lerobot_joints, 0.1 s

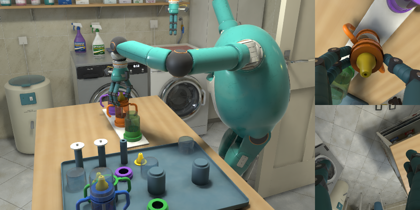R joints 0 136 38 107 138 -92 -51, 335 -284 338, 0 0 -100, 0 100 0, 126, tips 0 -75 146, 12 74 147, -12 74 147. L joints 87 62 -62 84 -90 95 -79, 540 260 121, 0 1 -100, -50 -86 -1, 52, tips 0 34 145, 12 -34 146, -12 -35 146. Torso joints 468. Base. Camera 300 1451 580, 7 -93 -37, -100 -7 0
{"right_j1.pos": 0.1, "right_j2.pos": 135.7, "right_j3.pos": 38.3, "right_j4.pos": 106.9, "right_j5.pos": 138.2, "right_j6.pos": -92.3, "right_j7.pos": -51.1, "right_grip.pos": 100, "right_thumb_x.pos": 0.0, "right_thumb_y.pos": -74.9, "right_thumb_z.pos": 145.6, "right_index_x.pos": 11.5, "right_index_y.pos": 73.6, "right_index_z.pos": 146.7, "right_middle_x.pos": -11.5, "right_middle_y.pos": 73.6, "right_middle_z.pos": 146.7, "left_j1.pos": 87.3, "left_j2.pos": 61.6, "left_j3.pos": -62.3, "left_j4.pos": 84.4, "left_j5.pos": -89.6, "left_j6.pos": 95.2, "left_j7.pos": -78.5, "left_grip.pos": 41, "left_thumb_x.pos": 0.0, "left_thumb_y.pos": 34.4, "left_thumb_z.pos": 144.7, "left_index_x.pos": 11.5, "left_index_y.pos": -34.3, "left_index_z.pos": 146.2, "left_middle_x.pos": -11.5, "left_middle_y.pos": -34.7, "left_middle_z.pos": 146.4, "t1.pos": 467.8, "forward.pos": 0.0, "left.pos": 0.0, "turn_left.pos": 0.0}

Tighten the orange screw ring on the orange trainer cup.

{"right_j1.pos": 0.1, "right_j2.pos": 135.9, "right_j3.pos": 38.4, "right_j4.pos": 106.7, "right_j5.pos": 138.2, "right_j6.pos": -92.4, "right_j7.pos": -51.1, "right_grip.pos": 100, "right_thumb_x.pos": 0.0, "right_thumb_y.pos": -74.9, "right_thumb_z.pos": 145.6, "right_index_x.pos": 11.5, "right_index_y.pos": 73.6, "right_index_z.pos": 146.7, "right_middle_x.pos": -11.5, "right_middle_y.pos": 73.6, "right_middle_z.pos": 146.8, "left_j1.pos": 86.6, "left_j2.pos": 61.3, "left_j3.pos": -62.6, "left_j4.pos": 84.2, "left_j5.pos": -89.9, "left_j6.pos": 94.9, "left_j7.pos": -91.9, "left_grip.pos": 29, "left_thumb_x.pos": 0.0, "left_thumb_y.pos": 3.9, "left_thumb_z.pos": 135.3, "left_index_x.pos": 11.5, "left_index_y.pos": -10.4, "left_index_z.pos": 140.6, "left_middle_x.pos": -11.5, "left_middle_y.pos": -9.9, "left_middle_z.pos": 140.6, "t1.pos": 467.0, "forward.pos": 0.0, "left.pos": 0.2, "turn_left.pos": 0.0}
